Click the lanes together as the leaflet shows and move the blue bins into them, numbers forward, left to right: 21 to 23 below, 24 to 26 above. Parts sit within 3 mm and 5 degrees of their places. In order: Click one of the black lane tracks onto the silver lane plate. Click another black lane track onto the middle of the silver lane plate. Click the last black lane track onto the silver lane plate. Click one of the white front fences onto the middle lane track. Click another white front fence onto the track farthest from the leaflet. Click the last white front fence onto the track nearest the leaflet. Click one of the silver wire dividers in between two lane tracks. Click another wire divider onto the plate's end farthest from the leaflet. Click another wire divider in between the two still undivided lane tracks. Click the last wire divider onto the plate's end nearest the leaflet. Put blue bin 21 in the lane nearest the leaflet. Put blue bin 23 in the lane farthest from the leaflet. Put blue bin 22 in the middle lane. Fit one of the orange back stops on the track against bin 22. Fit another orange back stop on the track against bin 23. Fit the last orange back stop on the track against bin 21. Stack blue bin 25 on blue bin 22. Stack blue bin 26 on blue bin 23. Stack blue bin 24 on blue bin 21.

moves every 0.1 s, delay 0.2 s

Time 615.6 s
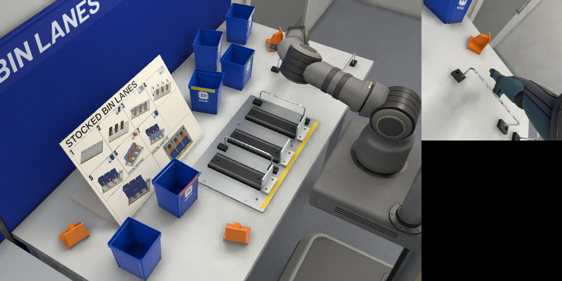C547 R576775590498599489546511588000t554580567i519568588m504570594e558695500

hold
R500501500
hold
hold
R500500500i500489494m500488493
hold
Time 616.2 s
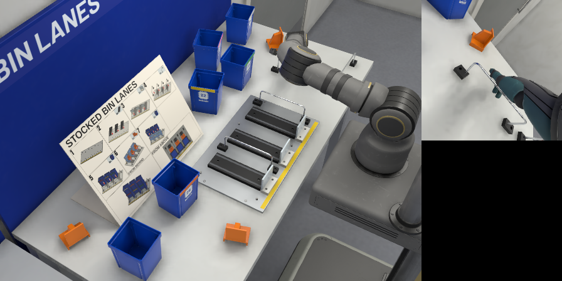C547 R576779590498599489546511588000t554580567i519568588m504570594e558697500

R500501500i499489494m500489493
R500502500i499491493m500490492
Ri500492492m500491491
Ri500493492m500492491
R500495500i500494492m500494491
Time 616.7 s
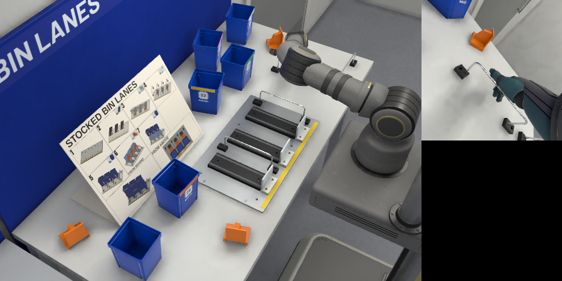C547 R576779590498599489546511588000t554580567i519554579m504555584e558697500

R500488500i500495491m500494490
R500478500i500495491m500494490
R500472500i500497495m500494490
R500476500i500501503m500495490
Ri500500499m500500499
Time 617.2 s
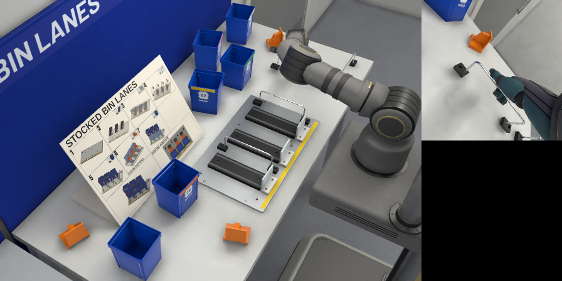C547 R576775590498599489546511588000t554580567i519545566m504545569e558695499

Rt498501500m500500499
Rt497502500i500499498m500500498
Rt496502500i500499497m500500497
Rt495502499i500499496m500500496
R499498499m500500497
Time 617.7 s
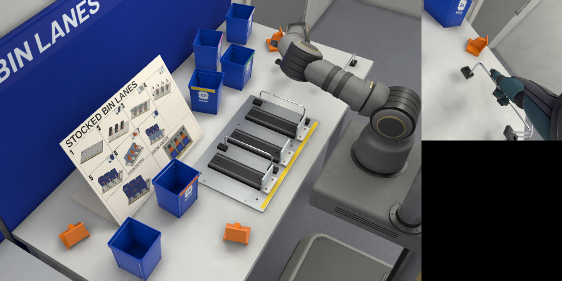C547 R576770590498599489546511588000t553581567i519544565m504542562e558692498

R499495498t497501499i500499496m500500496e497501495
R497488493t497501500i500499496m500500496
R494481487t497501500m500500496
R489473478i500500496m500500496
R484467468i500500496m500501496
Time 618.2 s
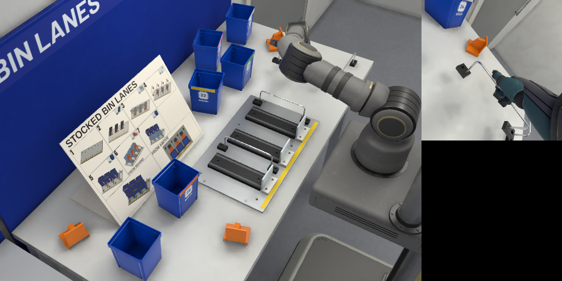C547 R575769589498599489546511588000t547583566i519543559m504543557e557692497

R480465458m500501496
R476466449500501499500i501500497m500501496
R474470442i501500497m500501496e490482438
R472475438i501501497m500501496e493487434
R470481436i500501497m500501496e497492433
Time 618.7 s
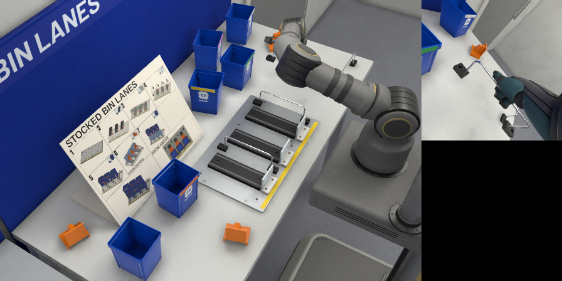C547 R568756574498599490546510588000t546584566i519543554m504542553e553683483

R470487435i500501497m500501496e501497433
R469494434i500501497m500501496e505501434
R469501434499501500500i500501497m500501496e508506437
R470509435i500501497m500501496e511510441
R471518438i500501497
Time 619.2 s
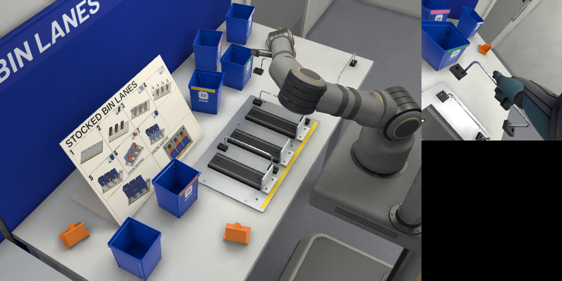C547 R556750549498599490547510588000t546584566i519542552m504540549e551679456

R474527443i500501497m500502496
R477534451i500501497m500502496
R482538461i500501497
R487537472i500501497
R492532482
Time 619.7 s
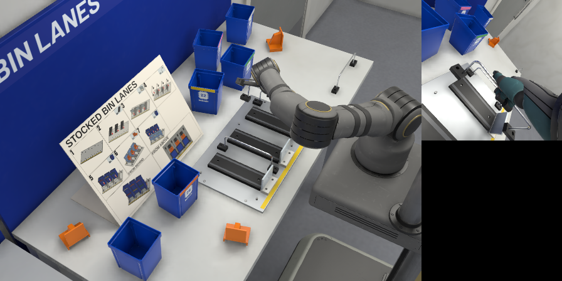C547 R545759525498599490547510588000t546584566i519540549m504538546e555684435

R496523491
R498516496
R499511499
R500510500e498509500
R500509501e498507501
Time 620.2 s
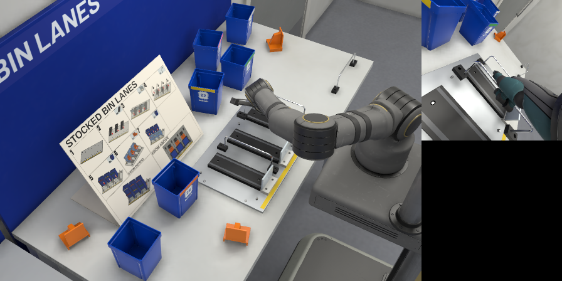C547 R542769519498599489547510587000t546584566i519540548m504538545e556690431

R500508501e498507501
R500507501
R500507501
R500506501
R500505501
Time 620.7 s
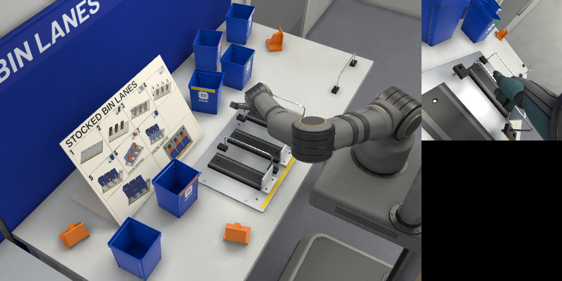C547 R541773519498599489547510587000t546584566i519540548m504538545e555692432

R500504501
R501503501
hold
hold
hold
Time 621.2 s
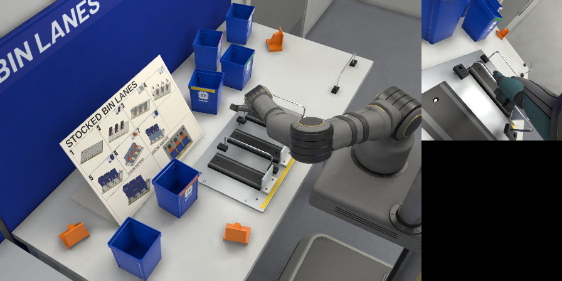C547 R541775519498599489547510587000t546584566i519540548m504538545e555693432

R500502501500499500500
R500503501500498500500
R500505502500497500500
R500505502500497500500
R500506502
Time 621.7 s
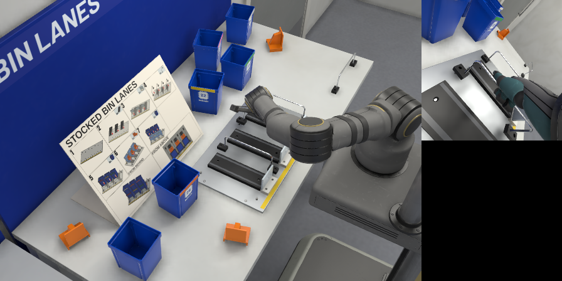C547 R541776519498599489546510588000t546584566i519540548m504538545e555693432

R500506501
R500507501
R501507501
R501508502
R501508503
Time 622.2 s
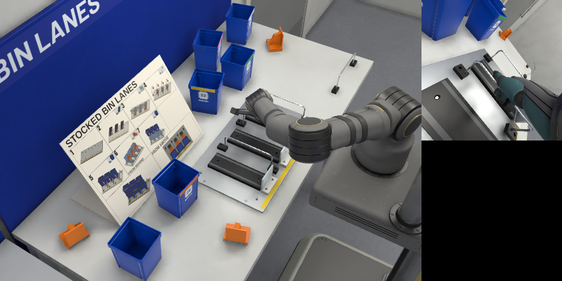C547 R541778520498599489544510589000t546584566i519540548m504538545e554694433

R501506503
hold
Rt503499500
Rt505498501
R500502500t508497501
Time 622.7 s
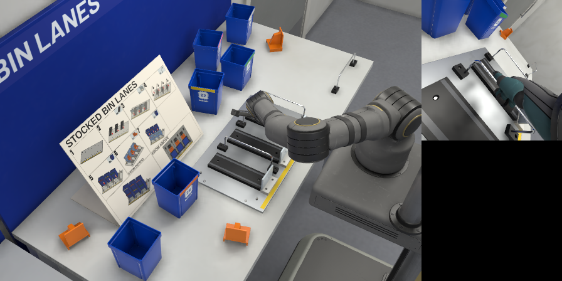C547 R542780520498599490544510589000t546584565i519539548m504538545e554695434

hold
R500501500i501500500m501500500
R499499499t503498501i500500516m500499517
R498497498i500515535m500512539
R498496496i500526538m499529546
R497495495i501529527m500531533
R497494495500499500500t502498501i501518510
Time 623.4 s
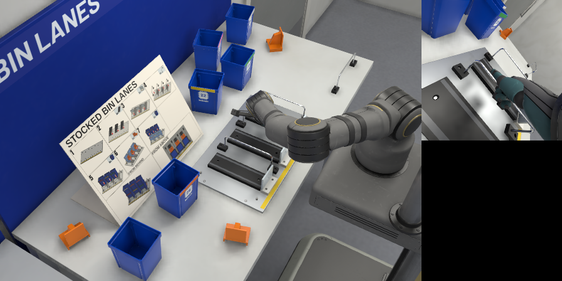C547 R542780520498599490545510589000t552581566i518541570m504538569e554695434

R497495496i500510503m500513504
R498495497t503498501
R499496498i500502500
R500496499m500502500
R500493501
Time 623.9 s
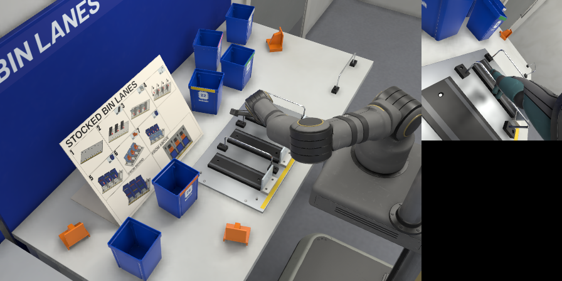C547 R541778518498599489544510589000t554580567i519567588m504569594e555694432

R501488502
R501481504t499500500
R501473504t499501500
R503466506500499500500e505487498
R507460509500497500500t499501500
